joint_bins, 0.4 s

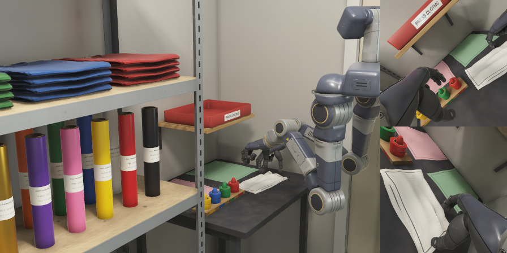R joints 20 16 -12 93 22 -76 -31, 516 -213 806, 1 0 -100, 92 40 1, 75, tips 15 2 124, 24 91 125, 6 91 125, -10 41 66, -21 39 60. L joints -20 4 -6 124 -12 -80 13, 433 73 914, 21 -3 -98, -96 16 -21, 68, tips 15 -5 124, 24 -88 125, 6 -88 125, -10 -40 67, -21 -39 60. Torso joints 573. Base. Camera -461 1659 1490, 59 -77 -22, -80 -61 -2

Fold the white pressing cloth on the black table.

130 143 125 115 156 107 86 199 128 128 128 128 128 128 128 128 128 128 128 128 128 128 128 128 128 128 128 128 128 128 180 128 128 128 128 128 128 128 128 128 128 128 128 128 128 128 128 128 128 128
